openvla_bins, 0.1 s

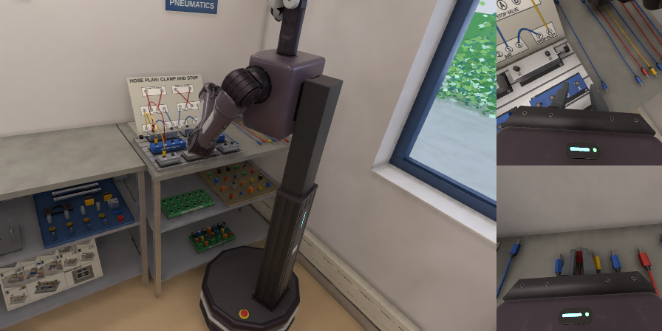R -145 -342 2030, -55 9 83, 81 -20 55, 13. L -136 -228 1591, -13 40 91, 99 11 9, 40. Base. Camera 1612, 14 -85 -51

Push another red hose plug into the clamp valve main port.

129 125 126 128 128 128 0 128 128 128 128 128 128 93 128 128 128
